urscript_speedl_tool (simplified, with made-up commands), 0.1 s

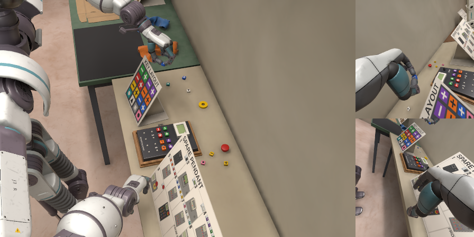R -136 1217 699, 2 100 6, 37 -6 93, 70, tips 21 13 153, 30 103 155, 6 104 155. L -41 1038 1255, 20 94 -26, -87 29 40, 4, tips 24 -40 133, 28 -72 135, 8 -56 78. Base. Camera 2094, 1 74 67, 100 -1 0

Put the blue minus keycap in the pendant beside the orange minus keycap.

right: speedl(in_tool([0.000, 0.000, 0.000, 0.00, 0.00, 0.00]), a=5)
right: rq_move(105)
right: set_thumb([0.000, 0.000, 0.000])
right: set_index([0.000, 0.000, 0.000])
right: set_middle([0.000, 0.000, 0.000])
left: speedl(in_tool([0.112, -0.003, 0.062, 0.05, -0.05, -0.27]), a=5)
left: rq_move(255)
left: set_thumb([0.000, 0.000, 0.000])
left: set_index([0.000, 0.000, 0.000])
left: set_middle([0.000, 0.000, 0.000])
set_base([0.000, 0.000, 0.00])
